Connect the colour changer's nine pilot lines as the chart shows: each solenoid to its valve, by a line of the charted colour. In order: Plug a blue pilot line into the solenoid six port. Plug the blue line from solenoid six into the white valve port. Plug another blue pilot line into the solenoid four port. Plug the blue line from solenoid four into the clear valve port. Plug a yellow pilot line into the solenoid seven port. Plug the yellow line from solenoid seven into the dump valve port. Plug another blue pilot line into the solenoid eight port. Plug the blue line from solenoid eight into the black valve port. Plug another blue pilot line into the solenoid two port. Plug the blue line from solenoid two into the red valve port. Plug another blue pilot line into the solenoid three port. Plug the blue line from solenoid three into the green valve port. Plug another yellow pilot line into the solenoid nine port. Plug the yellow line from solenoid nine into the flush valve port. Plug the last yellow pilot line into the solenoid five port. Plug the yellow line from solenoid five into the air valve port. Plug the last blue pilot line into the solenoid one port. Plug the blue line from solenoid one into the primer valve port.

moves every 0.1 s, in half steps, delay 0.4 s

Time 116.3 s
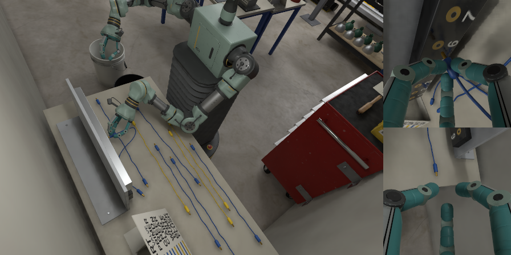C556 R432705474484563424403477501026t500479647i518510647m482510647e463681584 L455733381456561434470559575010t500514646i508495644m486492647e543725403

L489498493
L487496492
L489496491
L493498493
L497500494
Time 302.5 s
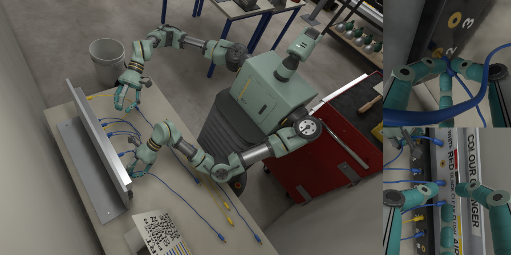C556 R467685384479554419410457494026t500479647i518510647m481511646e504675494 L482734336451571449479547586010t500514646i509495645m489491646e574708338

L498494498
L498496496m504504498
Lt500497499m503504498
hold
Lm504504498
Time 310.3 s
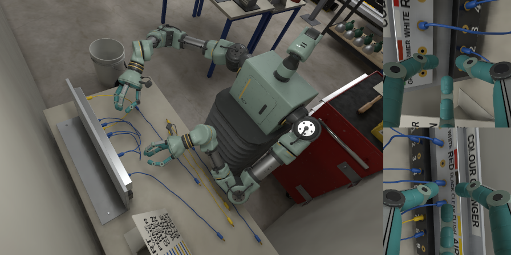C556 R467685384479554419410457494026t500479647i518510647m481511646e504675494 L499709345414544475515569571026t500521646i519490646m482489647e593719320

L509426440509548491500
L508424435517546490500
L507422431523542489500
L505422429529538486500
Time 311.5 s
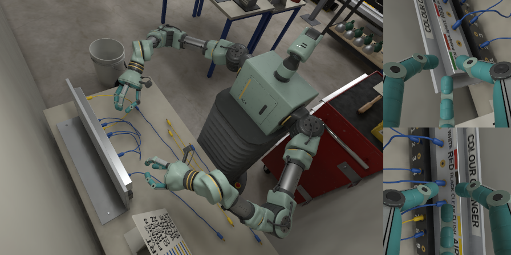C556 R467685384479554419410457494026t500479647i518510647m481511646e505675494 L501676318428555541568549555026t500521646i519490646m482489647e605677284

hold
hold
B500501500
B500510500
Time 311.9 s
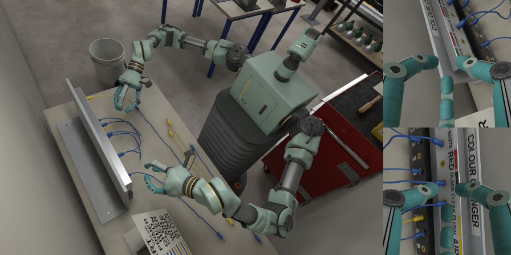C556 R467685384479554419410457494026t500479647i518510647m481511646e505675494 L501672315429555544570547554026t500521646i519490646m482489647e604674284

B499525501
B499539501
B499544501
B499538501
B500523500
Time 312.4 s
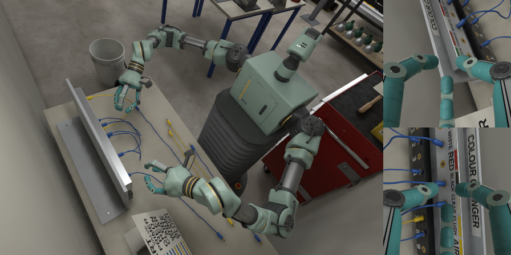C556 R468685383479554418410457495026t500479647i518510647m481511646e505675493 L501672315429556543570547554026t500521646i519490646m482489647e605674283

hold
hold
hold
hold
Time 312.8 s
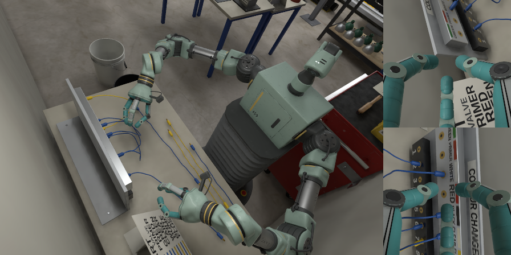C556 R480684365479555419410456493026t500479647i518510647m481511646e514675479 L514673297428554544569547555026t500521646i519490646m482489647e615674269

hold
hold
hold
hold
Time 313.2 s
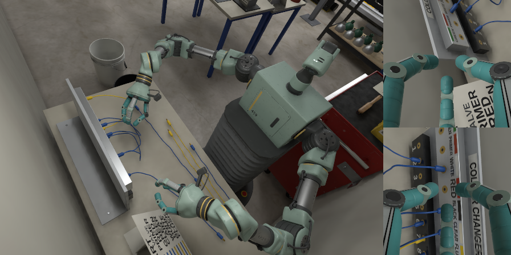C556 R477685370479554418410457495026t500479647i518510647m481511646e516675479 L510672302429556543570547554026t500521646i519490646m482489647e615674268

hold
hold
hold
hold
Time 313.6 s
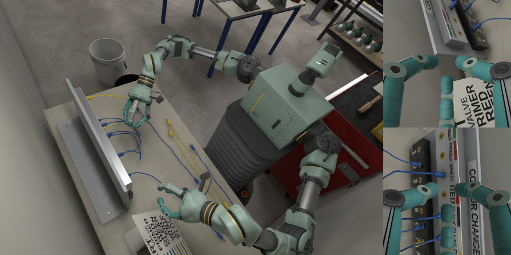C556 R479685367479554419410456494026t500479647i518510647m481511646e515675478 L513672299429555544569547555026t500521646i519490646m482489647e616674268

R508496497
R521498489
R539498477
R566500460500496500500
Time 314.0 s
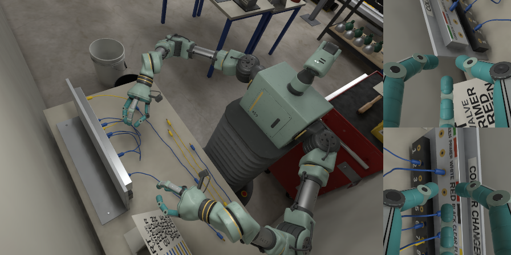C556 R478685368479554419410457494026t500479647i518510647m481511646e515675478 L512672300429555544570547554026t500521646i519490646m482489647e615674268

R590500444500494500500
R608502432502488500500
R620502427502482500500
R623500422504476500500
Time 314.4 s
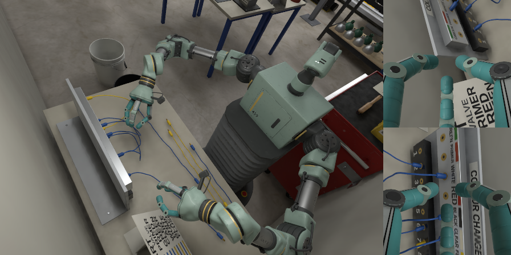C556 R481685366479554419410457494026t500479647i518510647m481511646e515675478 L512672300429555544570547554026t500521646i519490646m482489647e616674268

R623500420504472500500
R625502418504468500500
R625506418504468500500
R625506418504468500500
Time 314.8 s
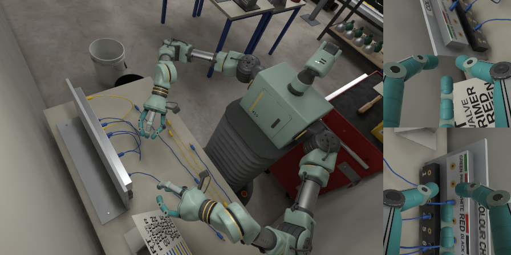C556 R497686355485555418411457488026t500479647i518510647m481511646e513676471 L512672299429555544570547554026t500521646i519490646m482489647e616674268

R625508416504468500500
R625506420504468500500
R627506422506468499500
R628508426506468499500
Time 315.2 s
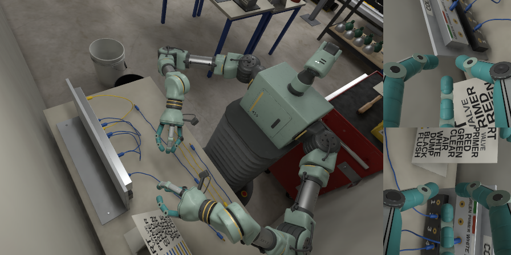C556 R517687342498557418414458472026t500479647i518510647m481511646e509678458 L512672299429555544570547554026t500521646i519490646m482489647e616674268

R626510426504468500500e513512375
R624514424504468500500e521518374
R623516422504468500500
R621526422504470501500
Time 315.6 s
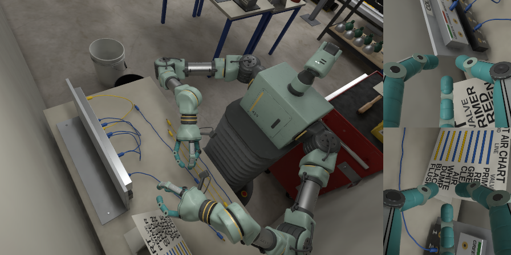C556 R537688329513559420420459457026t500479647i518510647m481511646e507679440 L512672299429555544570547554026t500521646i519490646m482489647e616674268

R618540425504470501500
R604564431502472502500
R587586441502474502500
R561602456502478502500
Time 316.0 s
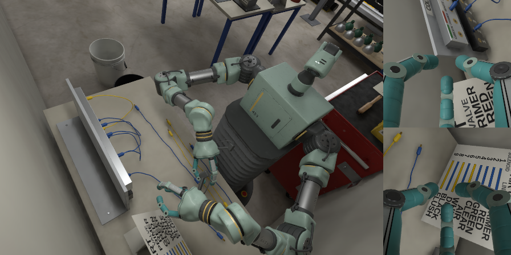C556 R557691317527561425429460442026t500479647i518510647m481511646e509680420 L512672299429555544570547554026t500521646i519490646m482489647e616674268

R539608471502484500500e546586480
R520596485
R511576493
R504546500
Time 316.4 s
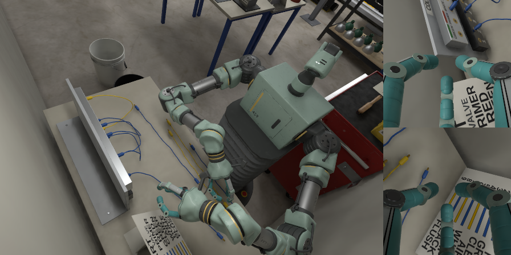C556 R573701305537563432439461431026t500479647i518510647m481511646e516686404 L512672299429555544570547555026t500521646i519490646m482489647e616674268

hold
hold
hold
hold
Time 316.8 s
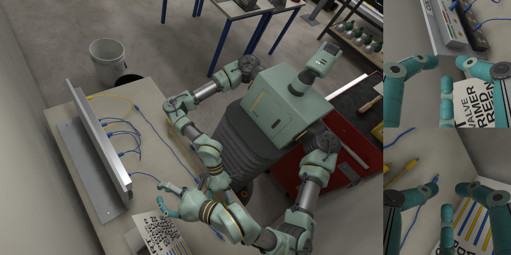C556 R577716302541563434443462428026t500479647i518510647m481511646e522698401 L512672299429555544570547555026t500521646i519490646m482489647e616674268

hold
hold
hold
R499496504
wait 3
R500518486
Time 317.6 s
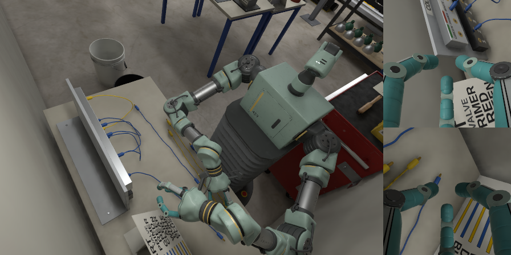C556 R577718302541563434442462428026t500479647i518510647m481511646e523700402 L512672299429555544570547555026t500521646i519490646m482489647e616674268

R500538468498498500500
R503566443498496500500
R503582429498494500500
R508594422500494502500
R513600426500494502500
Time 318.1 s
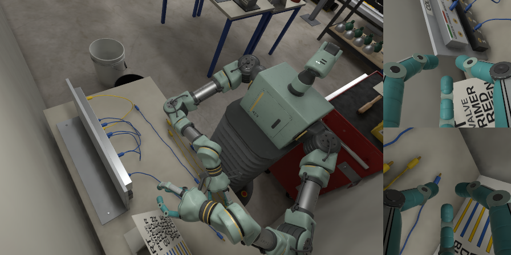C556 R576719302541563434442462428026t500479647i518510647m481511646e523700402 L512672299429555544570547555026t500521646i519490646m482489647e616674268

R518600437
R520594453
R518578470
R512560482
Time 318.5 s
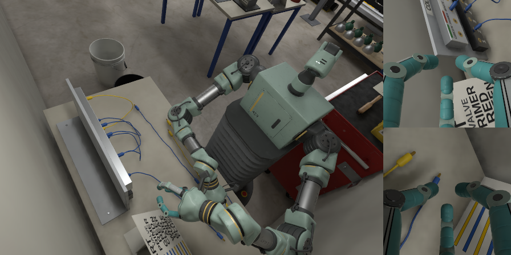C556 R577731292543563435445462426026t500479647i518510647m481511646e530706396 L512672299429555544570547555026t500521646i519490646m482489647e616674268

R507534491
R504516498
hold
R500504502500500500500m500500501
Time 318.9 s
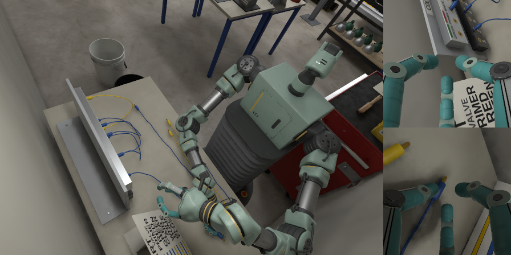C556 R579746282544563436446462425026t500479647i518510647m481511646e540712389 L512672299429555544570547555026t500521646i519490646m482489647e616674268

Rt500497501
hold
Rt500496502m499499501
R500506502t500502501i496497500m504497500
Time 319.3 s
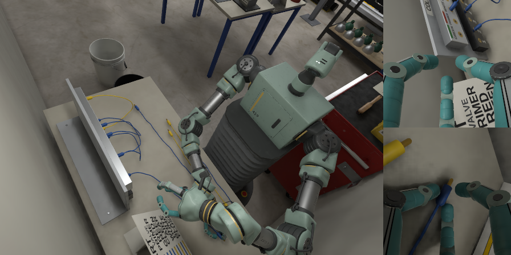C556 R580750281544563436446461425024t500481646i518510647m482511646e542713388 L512672299429555544570547554026t500521646i519490646m482489647e616674268

R500508502
R500510502t500503501i495497500m504496500
Rt500502501i495498500m503497500
Rt500499500i497498498m503496498
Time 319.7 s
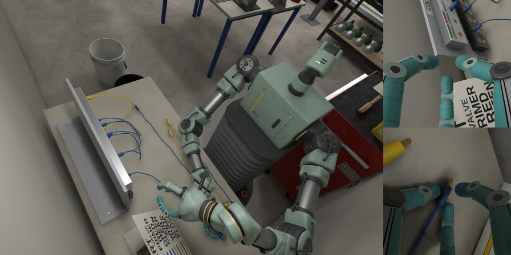C556 R580750281544563436446461425023t500482646i517510647m483511647e542713388 L512672299429555544570547554026t500521646i519490646m482489647e616674268

Rt500501499i494497496m506494496
R499500504
R499488504t500503500i495497498m506493497
R499470504
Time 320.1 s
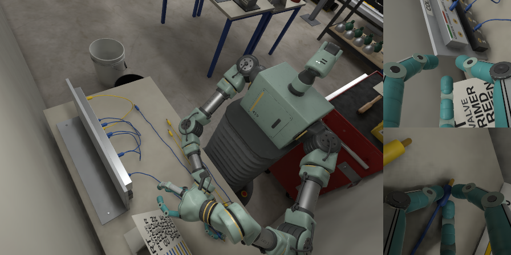C556 R581751281544563436446461425013t500486646i512507647m487510647e543714388 L512672299429555544570547554026t500521646i519490646m482489647e616674268

R500452504
R502440504t500503498i502501501m502496498
R502444504m500497499
R502456504t500504498
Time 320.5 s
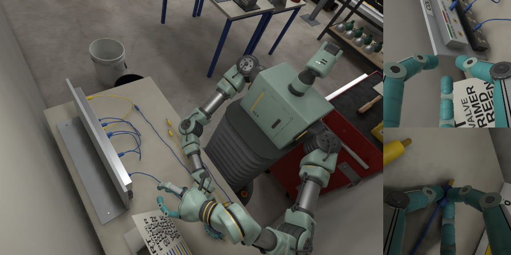C556 R580751281544563436446461425009t500486646i507504643m489509646e543714388 L512673299429555544569547555026t500521646i519490646m482489647e616674268

Rm501496499
Rt500503499
hold
hold
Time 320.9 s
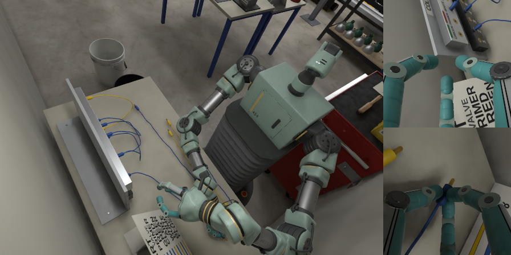C556 R580743281544563436446461425009t500485646i508504644m489509646e540710388 L512672299429555544570547554026t500521646i519490646m482489647e616674268

hold
R493476507
R481456512
R457436528498504500500
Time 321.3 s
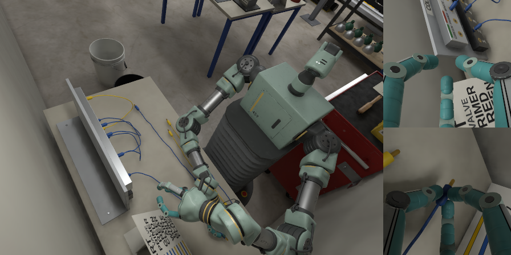C556 R581741281544563436446461425010t500485646i508505644m488508646e539709387 L512672299429555544570547555026t500521646i519490646m482489647e616674268

R433430543498508502500
R411428559498518502500
R398432571499526504500
R397440575497538504500
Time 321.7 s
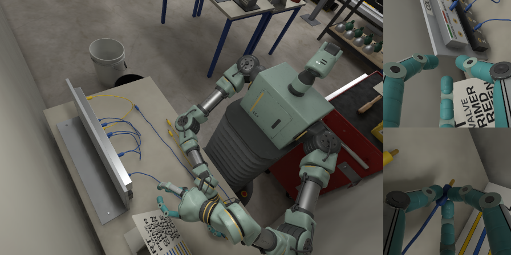C556 R579737282544563436446461425010t500485646i508505644m488508647e538708388 L512672299429555544570547555026t500521646i519490646m482489647e616674268

R400448575497544506500e450492585
R406454572497550506500
R408458574497552506500
R409462576497552506500
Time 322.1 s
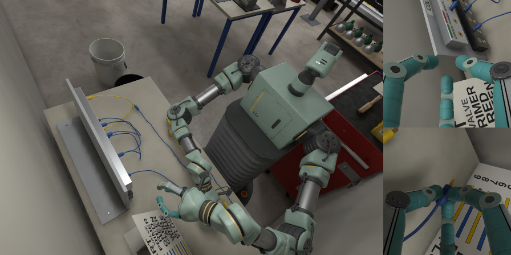C556 R563726292534563430438459433010t500485646i508505644m488508647e525702400 L512672299429555544570547554026t500521646i519490646m482489647e616674268

R409464578499552508500
R411466576499552508500
R411464576499554508500
R415464577499554508500
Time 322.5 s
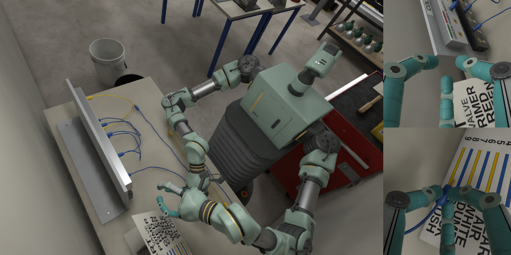C556 R549720302514563423425456450010t500485646i508505644m488508647e520701409 L512672299429555544570547555026t500521646i519490646m482489647e616674268

R417464579501554508500
R420466583501552508500
R422466584503552508500
R422464588503552508500m502496499
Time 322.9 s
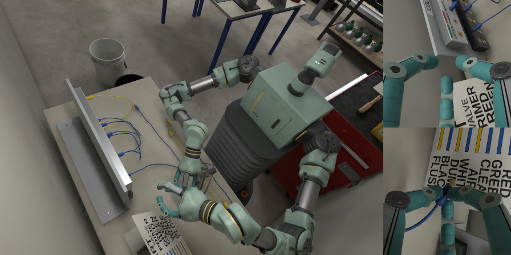C556 R534715313489562423416453474010t500485646i508505644m487508647e516700420 L512672299429555544570547554026t500521646i519490646m482489647e616674268

R423462590503554508500t500504498
R425464590505554507500i499500500m504496498
R425466590505554507500t500505498m505496497
R428468590505552505500i498499499m507495496
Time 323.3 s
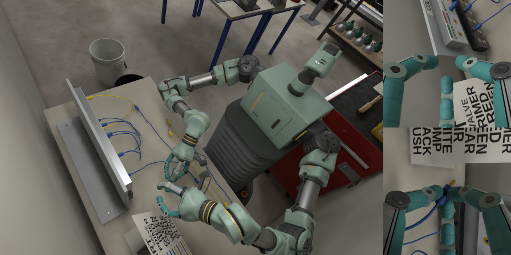C556 R520710327465562430414449498010t500485646i508505644m487508647e514698427 L512672299429555544570547554026t500521646i519490646m482489647e616674268

R427468594507552505500
R427470596507552505500i498499499
R423474596507552505500e495482523
R410484590507548505500e500498530
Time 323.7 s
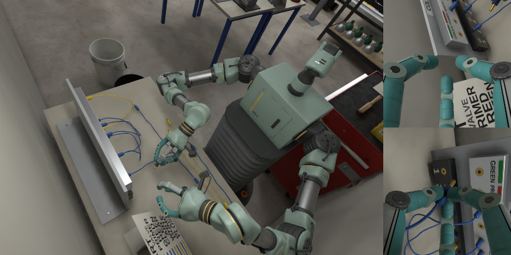C556 R507704341444562444419446521009t500486645i508505644m487508647e512694432 L512672299429555544570547554026t500521646i519490646m482489647e616674268

R397496575506544503500
R391516544504532501500i501500501m505496498
R397528511502522502500t500502499i503501501m503497498
R415530484
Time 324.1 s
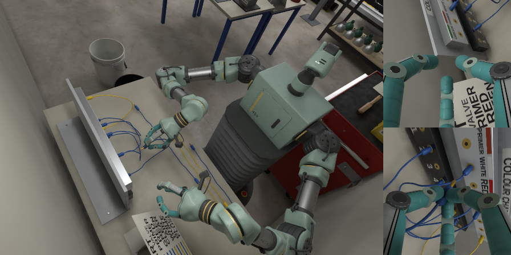C556 R495700357430561464429443541008t500486646i506504643m487508647e510689437 L512672299429555544570547554026t500521646i519490646m482489647e616674268

R438522475i502501501
R465510478m504496498
Rt500503499i499500500m505495498
Rt500502499i500501500m504496498
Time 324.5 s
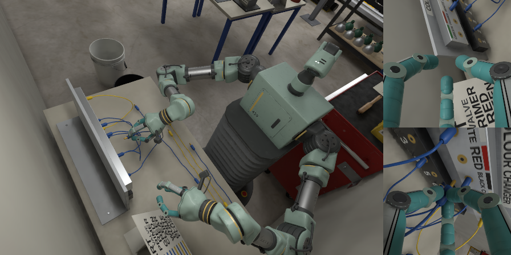C556 R477703364424562479438441552009t500486646i507504644m487508647e510690441 L512672299429555544570547554026t500521646i519490646m482489647e616674268

hold
hold
Rm503497498
hold
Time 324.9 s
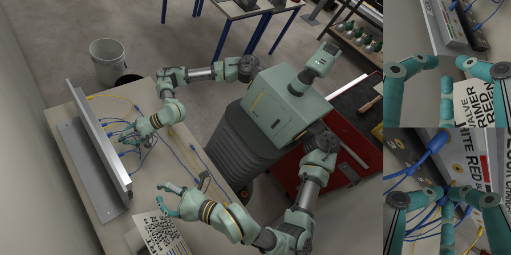C556 R471705361424561480438441552010t500486646i508505645m487508647e511692439 L512672299429555544570547554026t500521646i519490646m482489647e616674268

hold
R504498500
hold
hold
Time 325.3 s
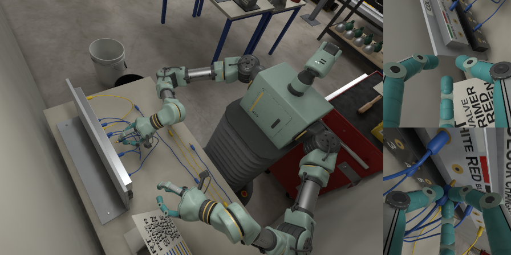C556 R471705360424561479438441552010t500486646i508505645m487508647e511692439 L512672299429555544570547554026t500521646i519490646m482489647e616674268

hold
hold
hold
R500496496503498496500
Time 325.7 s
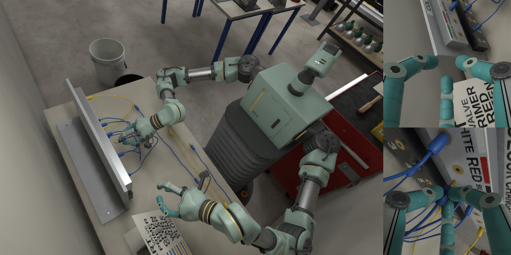C556 R471705360424561479438441552010t500486646i509505645m487508647e511692439 L512672299429555544570547554026t500521646i519490646m482489647e616674268

R497496490505496493500
R495496489505496491500
R495498491505496491500
hold
hold
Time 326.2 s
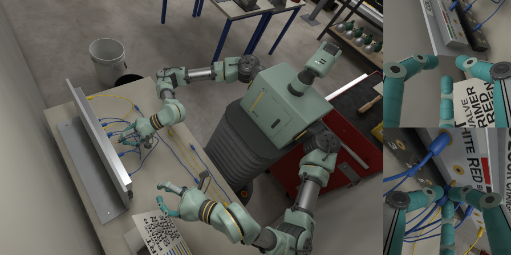C556 R471706360425563479437441551010t500486646i509505645m487508647e510691438 L512672299429555544570547554026t500521646i519490646m482489647e616674268

R502496500
hold
hold
hold
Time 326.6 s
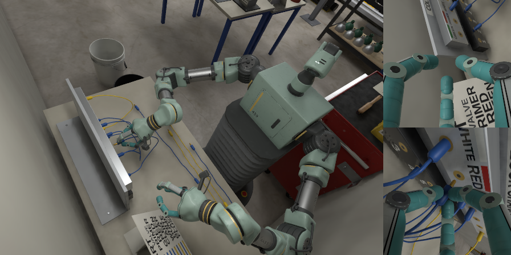C556 R470706358428566480434443549010t500486646i509505645m487508647e510690437 L512672299429555544570547554026t500521646i519490646m482489647e616674268

R496496497
R489496493
R487498494
R491498495
R494498499
R496498500
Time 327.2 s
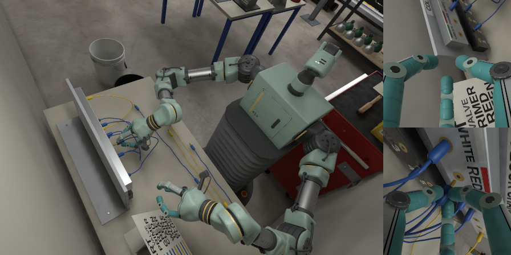C556 R470706358428566480434443548010t500486646i509505645m487508647e510690436 L512672299429555544570547554026t500521646i519490646m482489647e616674268

R496498500i500499500m504498498
R498496498
hold
hold
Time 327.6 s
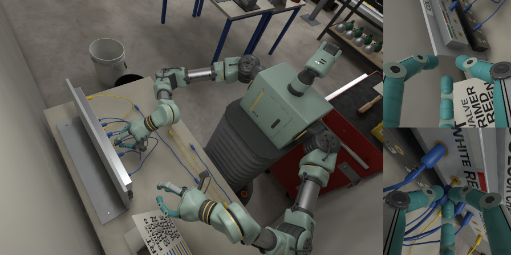C556 R468706357428566480434443548010t500486646i509505645m487508647e510690435 L512672299429555544570547554026t500521646i519490646m482489647e616674268

hold
hold
hold
R500498500
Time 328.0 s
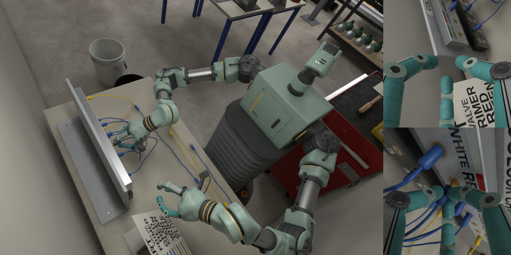C556 R467706357428566480434443548010t500486646i509505645m488509647e510690435 L512672299429555544570547554026t500521646i519490646m482489647e616674268

R498498498
R498498496
hold
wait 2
Rt500503499i499500500m503496499
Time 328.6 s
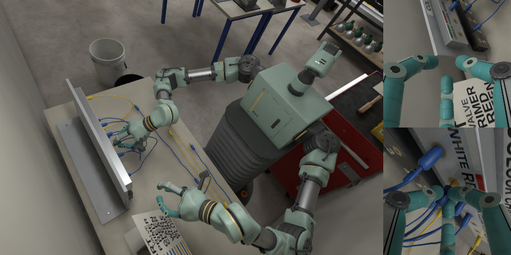C556 R467706356428566480434443548010t500486645i509505645m488509646e510690435 L512672299429555544570547554026t500521646i519490646m482489647e616674268

Rm504496498
Rt500504498i498499499m504495498
R500498502t500505498i497499498m506495497
hold
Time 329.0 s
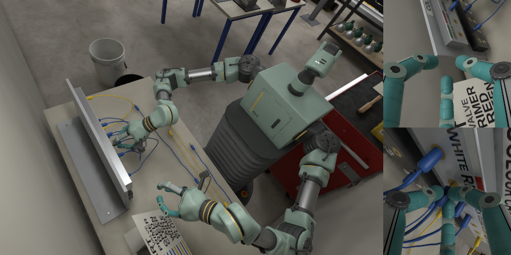C556 R466706356428566480434443548010t500486645i509505645m488509646e510690434 L512672299429555544570547554026t500521646i519490646m482489647e616674268

hold
Ri500499500
Rt500503499m503497498
Rt500501500i501500500m501499500
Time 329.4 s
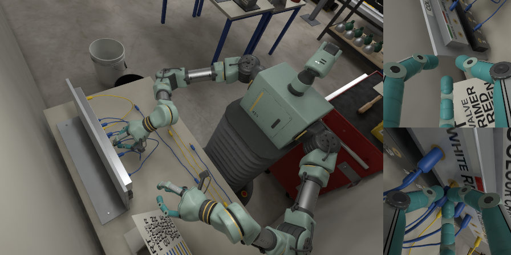C556 R466706356428566480434443548008t500486645i507504644m488508647e510690434 L512672299429555544570547554026t500521646i519490646m482489647e616674268

R500498500t500499500i501501500m499501500
Rt500497500i502502500m498501500
R500498500t500496500i504503501m497502500
Rt500493500i508505501m494503500
Ri509505502m494502500
